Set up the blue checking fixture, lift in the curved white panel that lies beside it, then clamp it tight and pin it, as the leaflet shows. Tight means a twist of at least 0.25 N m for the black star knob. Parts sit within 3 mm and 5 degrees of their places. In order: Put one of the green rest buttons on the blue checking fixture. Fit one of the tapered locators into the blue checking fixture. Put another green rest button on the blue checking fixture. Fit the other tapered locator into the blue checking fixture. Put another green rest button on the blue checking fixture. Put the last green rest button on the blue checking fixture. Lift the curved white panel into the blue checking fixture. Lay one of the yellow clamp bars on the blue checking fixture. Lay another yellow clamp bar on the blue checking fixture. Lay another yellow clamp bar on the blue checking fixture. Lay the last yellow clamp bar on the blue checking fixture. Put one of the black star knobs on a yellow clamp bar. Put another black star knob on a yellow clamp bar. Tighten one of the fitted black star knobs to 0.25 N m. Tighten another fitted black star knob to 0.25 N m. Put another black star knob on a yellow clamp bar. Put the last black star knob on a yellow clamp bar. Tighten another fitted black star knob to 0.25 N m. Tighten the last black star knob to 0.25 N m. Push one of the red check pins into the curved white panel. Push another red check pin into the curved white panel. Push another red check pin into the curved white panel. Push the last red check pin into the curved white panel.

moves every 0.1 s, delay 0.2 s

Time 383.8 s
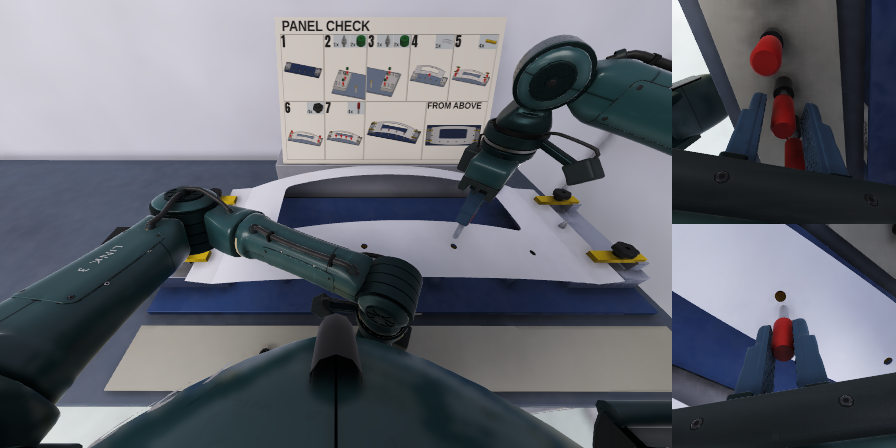C546 R557569320500600500430500429017e619529281 L514612281500600500543500591031e445558309 E500546

hold
hold
hold
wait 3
R501504501 L500489500
R501507501 L499476500
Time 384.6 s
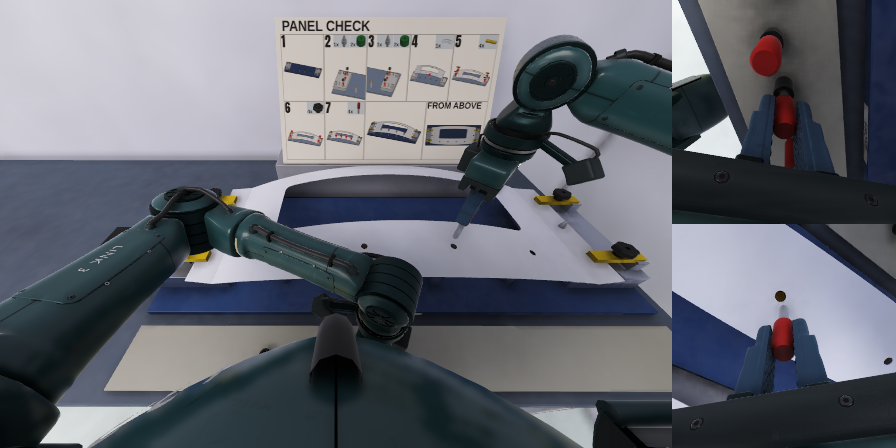C546 R557569320500600500430500429017e619529281 L515612281500600500543500591017e446558309 E500546

L498461502
R500502500 L494452505500498501500
L484452514500490501500
L473460523500482500500e467470503
L463465532500477500500e452465500
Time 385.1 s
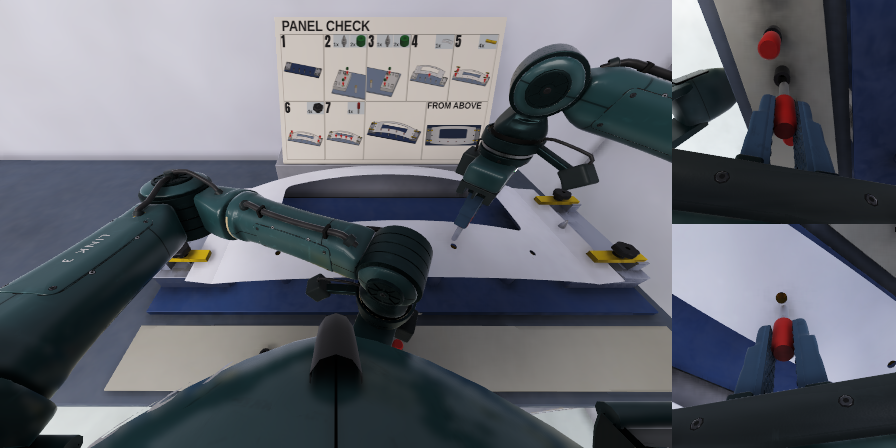C546 R557571321500600500430500429017e619530281 L514597282500600500541500591017e445550311 E500546

Re501498499 L458466536500474500500e448470495
L457467537499473501500e450473489
L457467537500473501500e451469485
L457467537500474501500e454473482
L458467537500474500500
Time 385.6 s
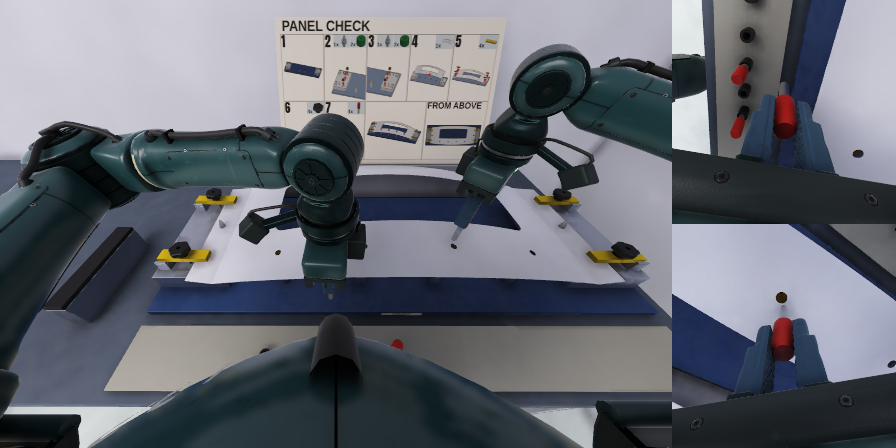C546 R557570321500600500430500429017e619529281 L493575300500600500497500600017e417531308 E500546

L461471534500476500500e468481481
L465475531500478501500e474479482
L471489525500482501500e481488486
L478505519501486501500
L488524511501493500500
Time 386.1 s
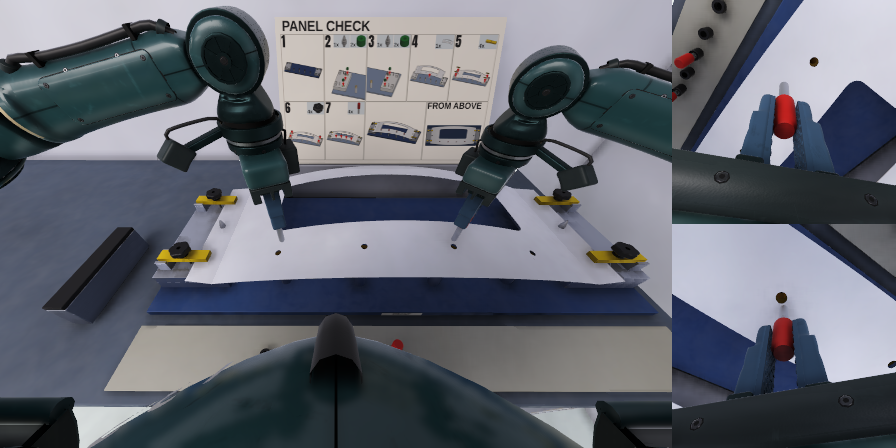C546 R557571321500600500430500429017e619530281 L474562316500600500457500590017e403523300 E500546

L495537505
L499537501500500500500
L500528500
L500515500
hold
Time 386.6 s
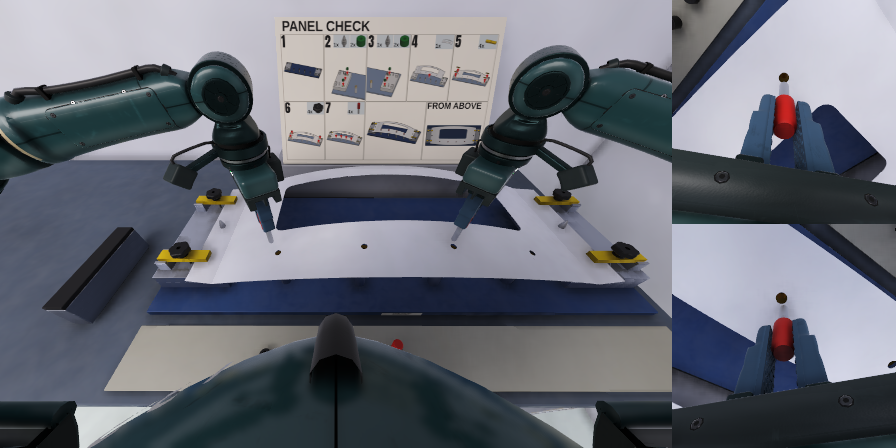C546 R557571320500600500430500429017e619530281 L467575321500600500446500584017e397530297 E500546

hold
hold
R500501500 L501501500
R501503500 L502503501
R502505499 L502505501
R503505499 L502505501
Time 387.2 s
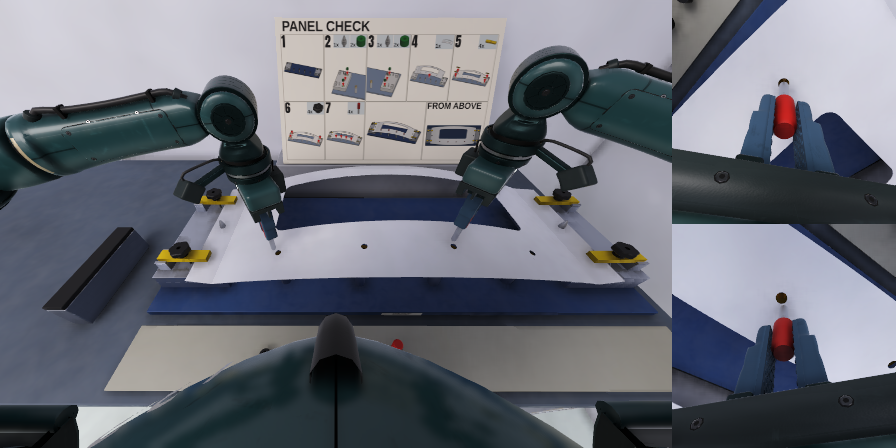C546 R557571321500600500430500429017e619530281 L468579321500600500446500584017e397531297 E500546

R502505498500500501500 L501505501
R502505498 L501505502
R502505499 L501506501
R501505500 L501506501
R500505500 L501506500
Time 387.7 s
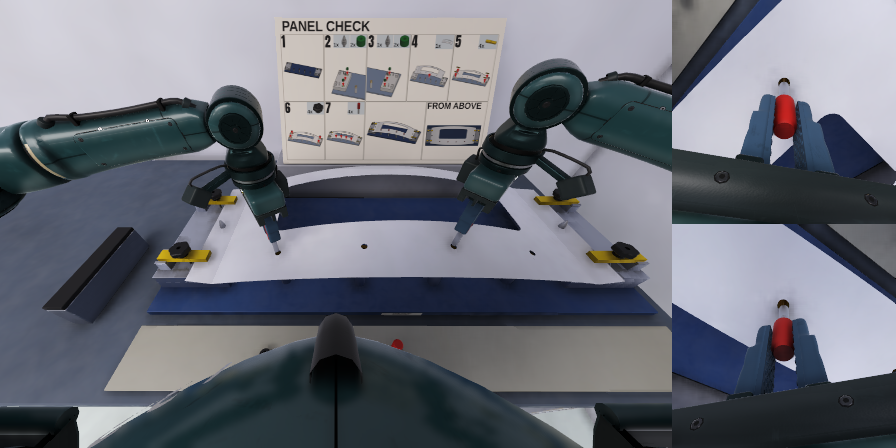C546 R558574320499600500430500429017e621531279 L468581322500600500446500584017e398532298 E500546

R500506500 L501505500
R500506500 L500505500
R500506500 L500506500
R500505500 L500506500
R500505500 L500506500
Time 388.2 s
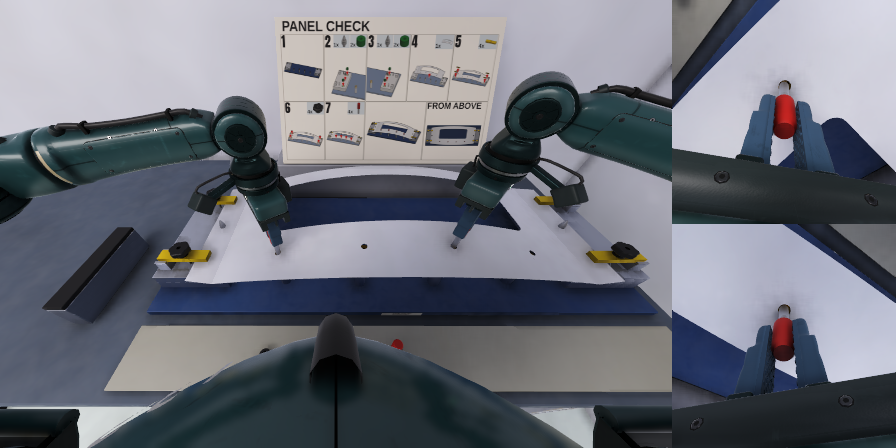C546 R558577320499600500430500429017e621533279 L468584322500600500446500584017e398534298 E500546

R500505500 L500506500
R500506500 L500506500
R500506500 L500505500
R500506500 L500505500
R500506500 L500506500
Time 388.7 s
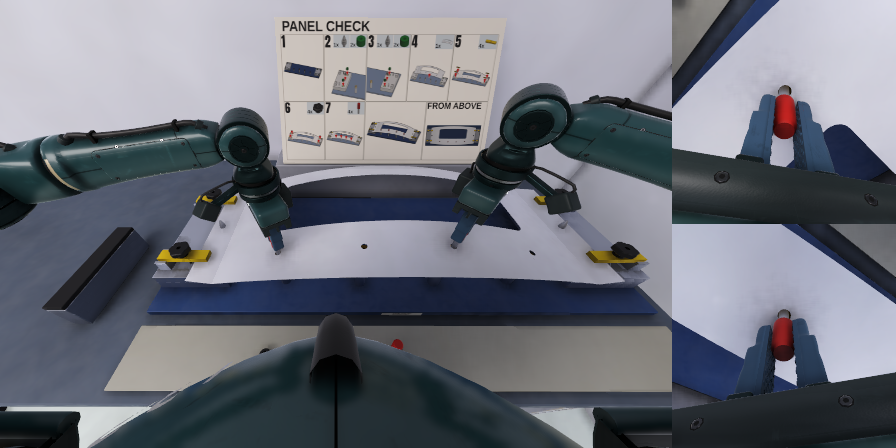C546 R558580320500600500430500429017e621533279 L469587322500600500446500584017e398535298 E500546

R500506500 L500506500e500500500
R500505500 L500506500e500500500
R500505500 L500505500
R500505501 L500504500
L500502500
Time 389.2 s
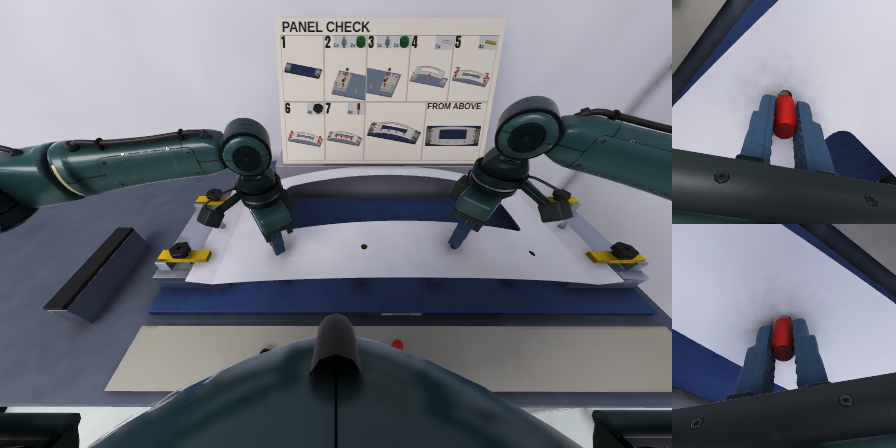C546 R558583320499600500430500429017e621535278 L469591322500600500446500584017e398536298 E500546

hold
hold
R500500501
hold
hold
hold
R500500500500500500500
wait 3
R500500500500500500515 L500502500500500500515
L500502500500500500514
hold
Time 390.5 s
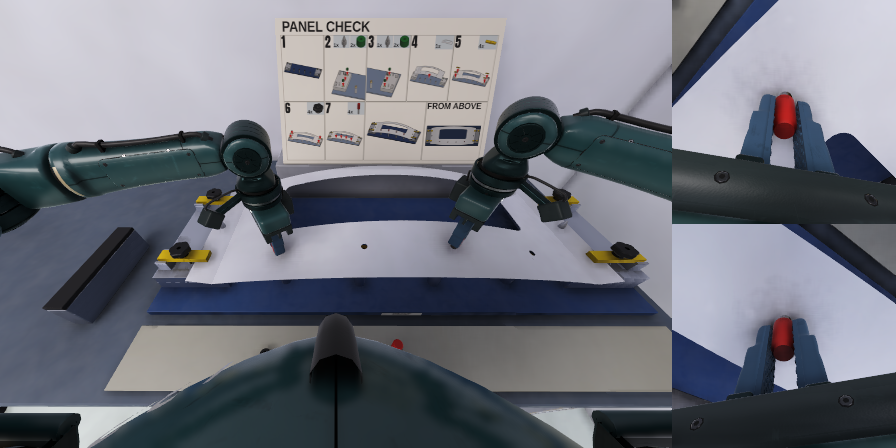C546 R558583320499600500430499429017e621535278 L469591322500600500446500584018e398537298 E500546

R500500500
R500498500
R500491500
R499481500
R498471499
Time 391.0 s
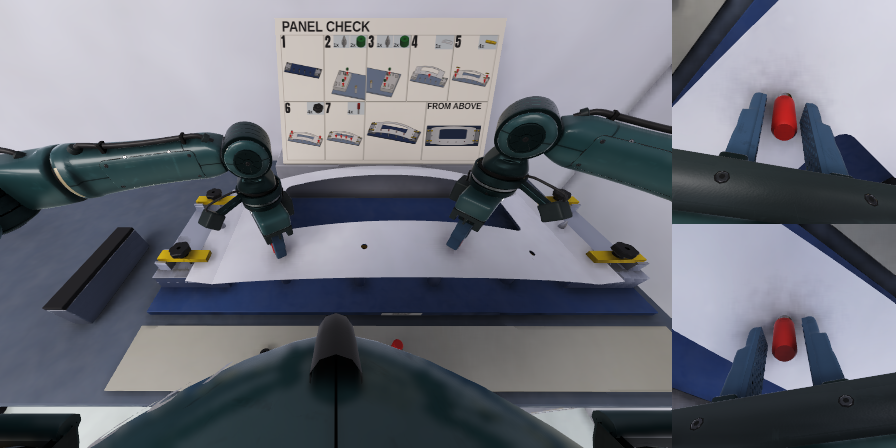C546 R558583320499600500430499429032e621535278 L469592322500600500446500584031e398537298 E500546

R494467497
R486477490
R475492483
R465509475
R458521471500500500500e482501521 L500498501
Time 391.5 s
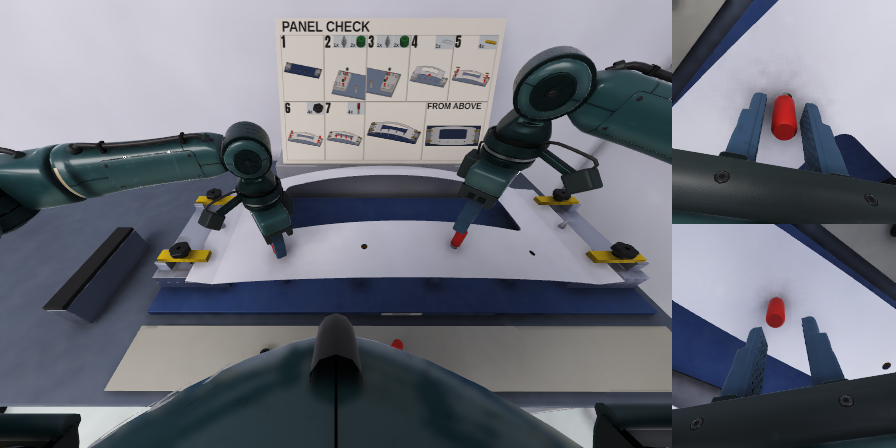C546 R554570317500600500430500429032e618530282 L469591322500600500446500584031e398537298 E500546

R454527467e478502525 L500490500
R452528466 L500480500
R451528465 L501471499
R451528465 L505469498
R452528465 L514480494
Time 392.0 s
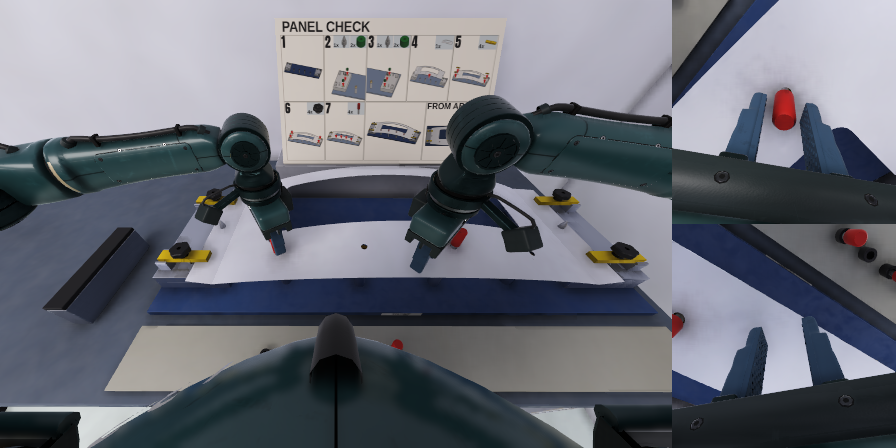C546 R532581301500600500429501429032e604532296 L469586322500600500446500584031e398534298 E500546

R453527466 L523495489
R457526469 L528509486
R464525474 L529518486
R476523483500500500500 L523520488499500500500
R487520491e482510504 L517516492
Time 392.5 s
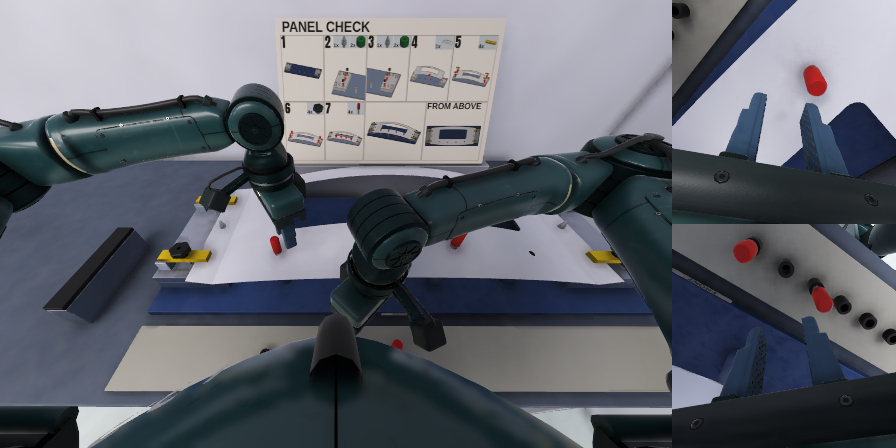C546 R508596283500600500430501429032e576540310 L479581318500600500446500584031e407533303 E500546

R495511497e493503501 L508509496
R499504499
hold
R500500500
R500502500
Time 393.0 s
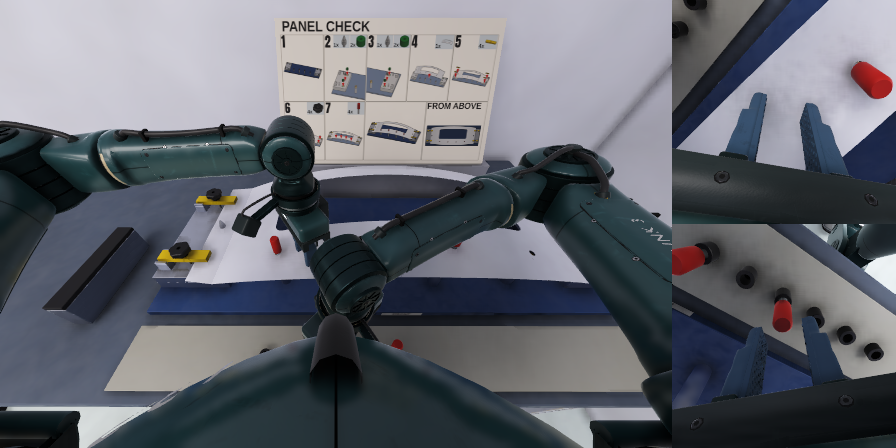C546 R503602280501600500429501429032e571543311 L484587315500600499446500584031e411535305 E500546

R500510500
R501518500
R502523500
R502521499
R501512499
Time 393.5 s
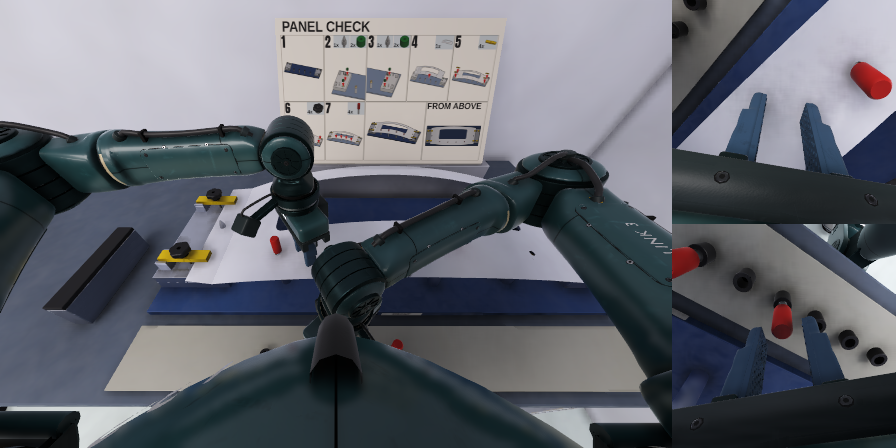C546 R503607280500600500430500429032e572547310 L484587315500600499446500584031e411535305 E500546

R500504500
hold
R500500500500500501469
hold
R500500500500500500500
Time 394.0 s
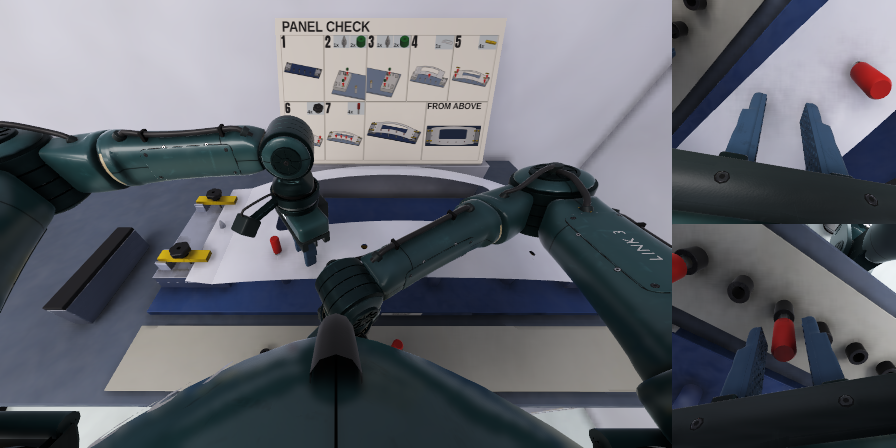C546 R504612279500600500429500429032e572548310 L484587315500600499446500584031e411535305 E500546

hold
hold
hold
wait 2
R500489500
R500476500
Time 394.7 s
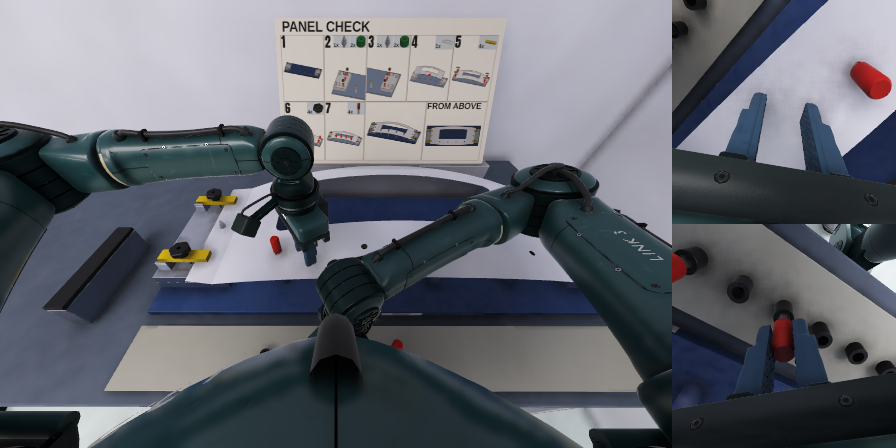C546 R504612279500600500429500429017e572549310 L484587315500600499446500584031e411535305 E500546

R499459500
R500446500
R501444501499500500500
R505449503
R515461510
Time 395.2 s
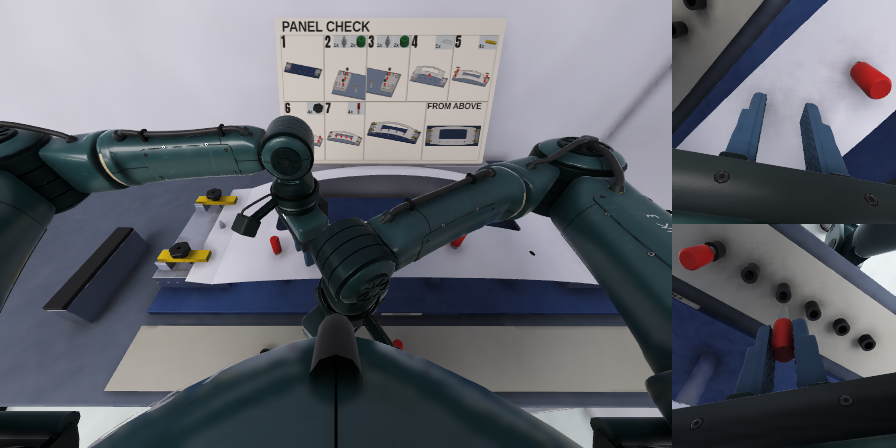C546 R504590280500600500430500429017e573536311 L484587315500600499446500584031e411535305 E500546

R527472517 L501499500
R540480525 L503491498
R549486530 L506484496
R555488531 L513485489e511487504
R557488529 L523493481
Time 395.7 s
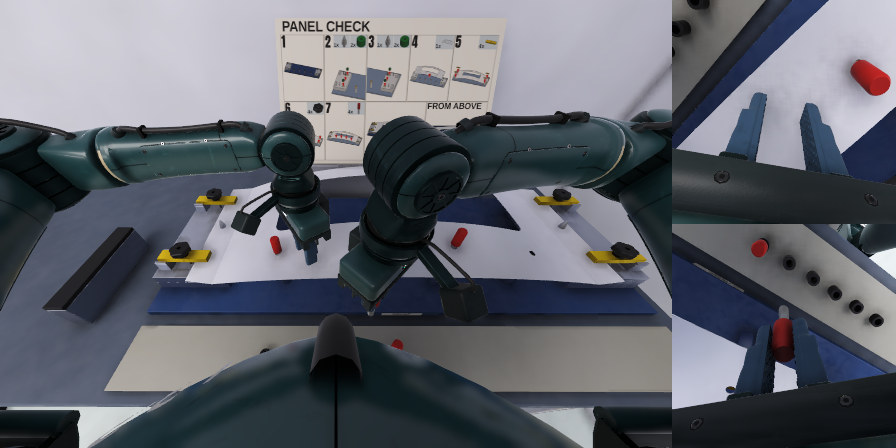C546 R520576290499600500430499429017e593531303 L486583314500600500446500584031e412533306 E500546

R560488527 L533502472
R561488525 L540510467
R561488523e539501454 L544515463
R561487522e531498456 L547516461
R562487521 L547515462
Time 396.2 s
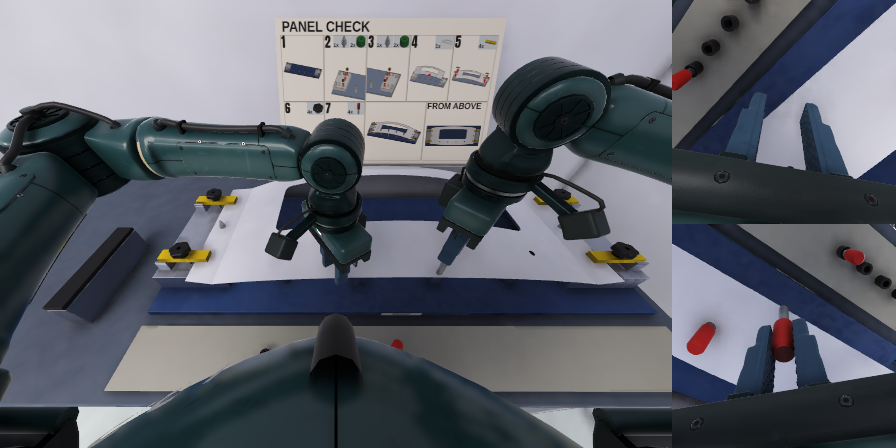C546 R550569304499600499430499429017e620532280 L503585299500600500446500584031e430532311 E500546

R562488521501500499500 L544515464
R561489520 L537520469
R561488520 L528524476
R559488519 L517525486
R554491518 L507523494
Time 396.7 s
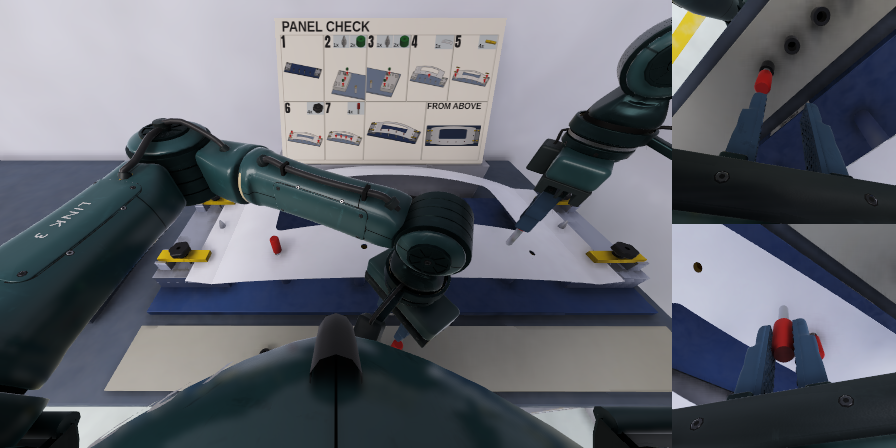C546 R582562314499600500430499429017e630533262 L524595282499600500446500584031e456537311 E500546

R544501515 L502514499
R533514512500501498500
R519530507
R508539503
R502537501 L500500500501500500500
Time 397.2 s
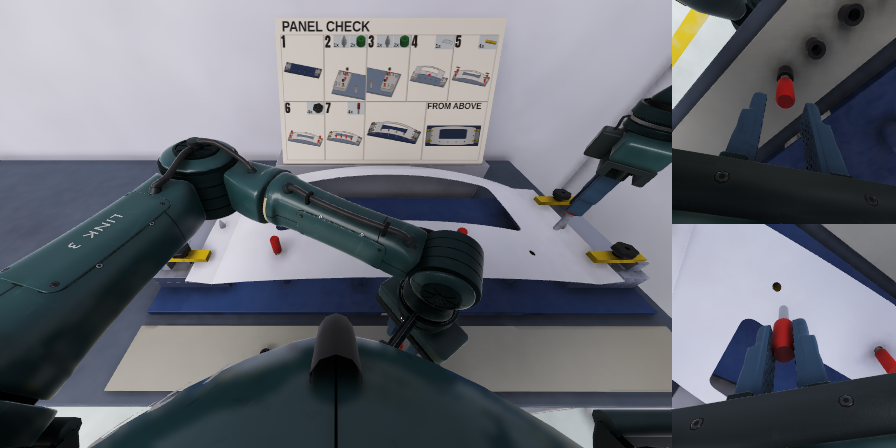C546 R602566321500600499429499429017e632535256 L526601281500600500446500584031e458540310 E500546

R500528500
R500515500
hold
hold
hold
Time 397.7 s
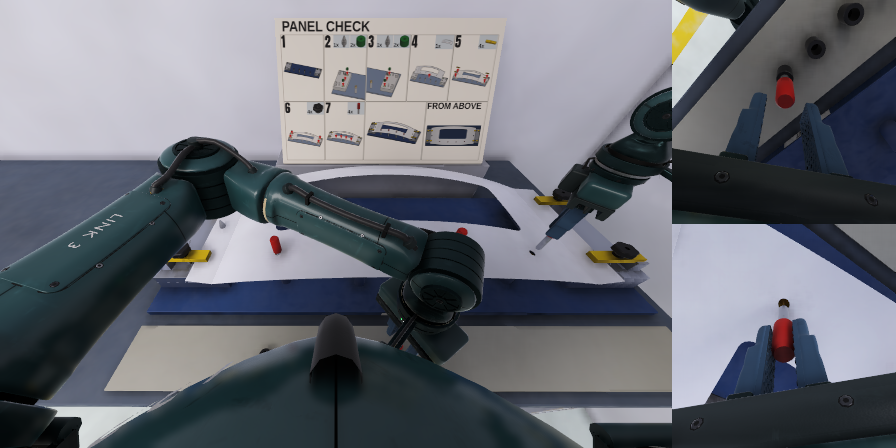C546 R603578321500600500429500429017e632537254 L526601281500600500446500584031e458540310 E500546

L500511501
L500521501
L501526501499500500500
L501524501
L500515501
L500506500
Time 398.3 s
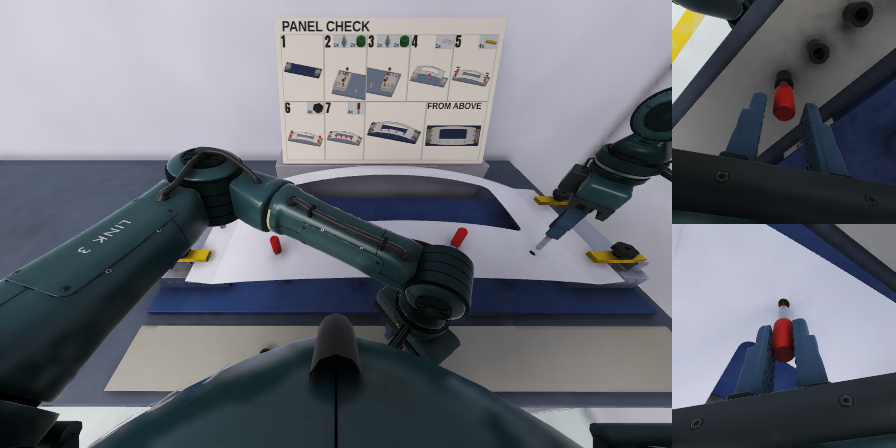C546 R603578321500600500429500430017e632537254 L526608281500600500446500584031e459544310 E500546

hold
L500500500500500500469
hold
hold
hold
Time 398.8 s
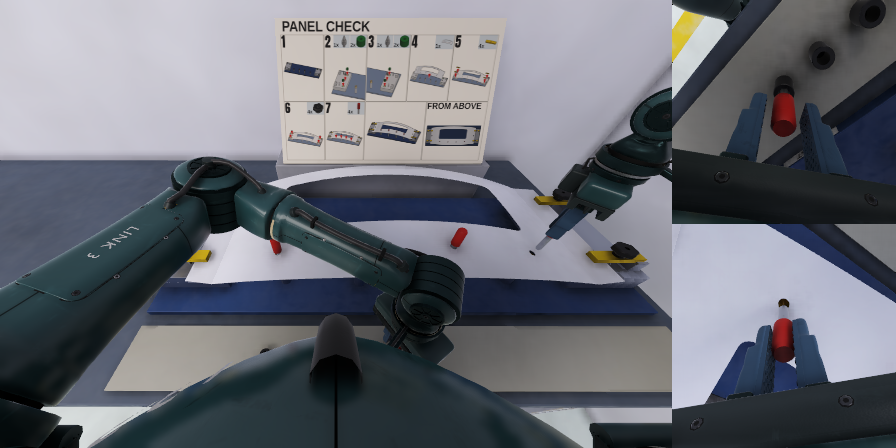C546 R603578321500600500429500430017e632537254 L527613281500600500446500584026e459546310 E500546

hold
hold
L500490500
L500477500e498486502
L498460503e495476503
L497448508e493472503
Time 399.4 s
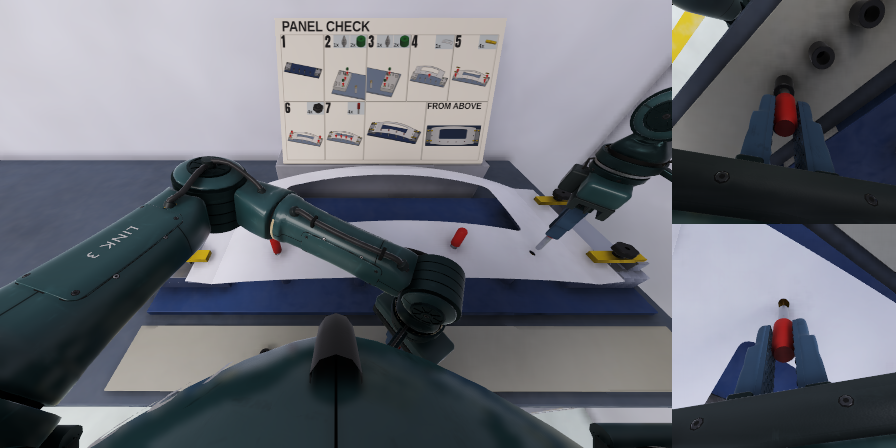C546 R603578321500600500429500429017e632537254 L527611281500600499446500584017e459545310 E500546

L493445519e487471502
Re501499500 L489448531
L487452538
L486453541
L486455542
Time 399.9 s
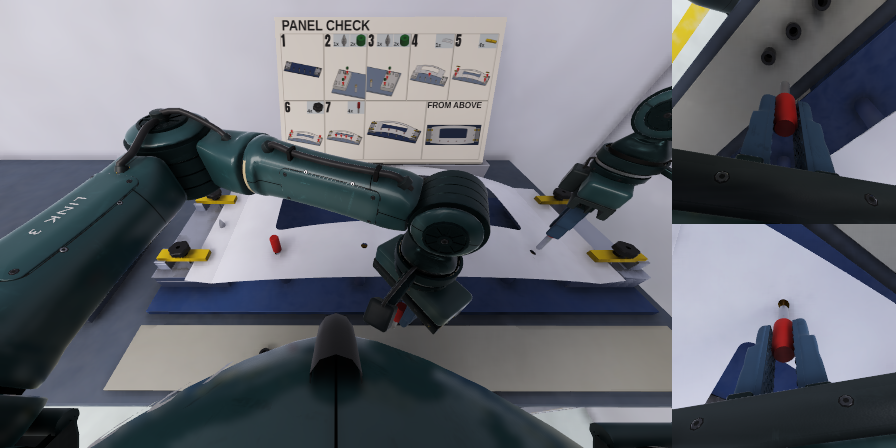C546 R603578321500600500429500430017e632537254 L523584291500600500446500584017e450529311 E500546

L486455542
L487458538501500500500
L488464534e491479495
R500500500 L490479529e492481495
L492497523e492490497
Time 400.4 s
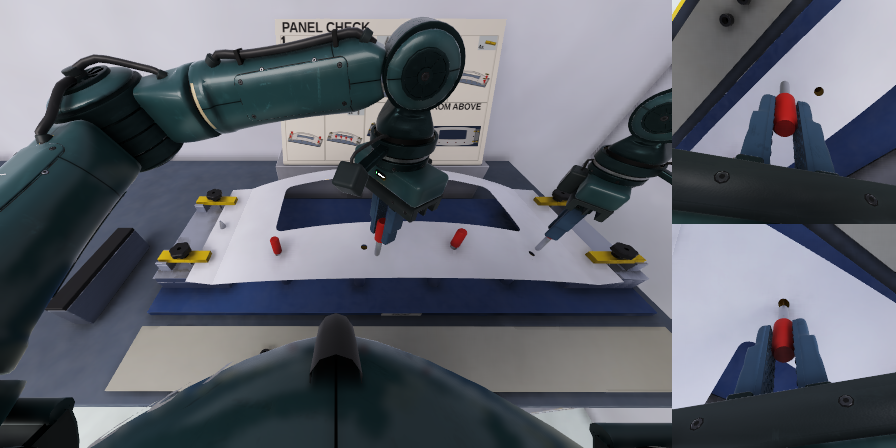C546 R603579321500600500429500429017e632537254 L516561312500600500446500584017e442519310 E500546

L496519514
L498533506
L500534501
L500526500
L500514499
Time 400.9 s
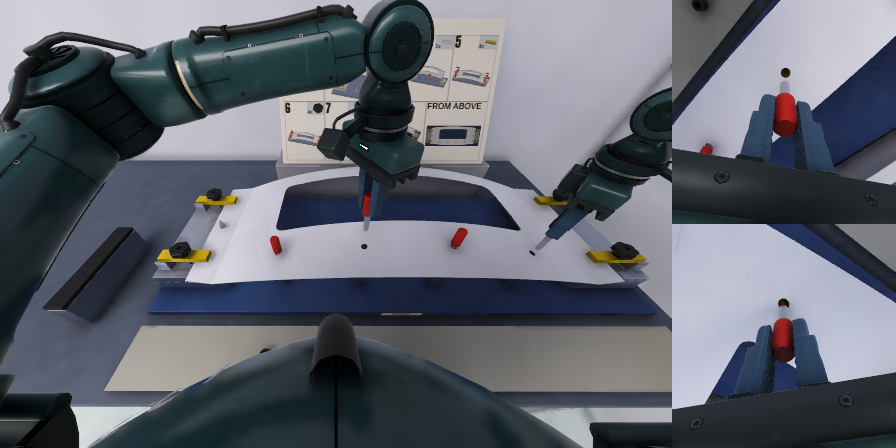C546 R603578321500600500429500430017e632537254 L513564320500600500446500584017e440519310 E500546

hold
L500500500
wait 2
R500502500 L501502501
R500504500 L501504501
R500506500 L501505502
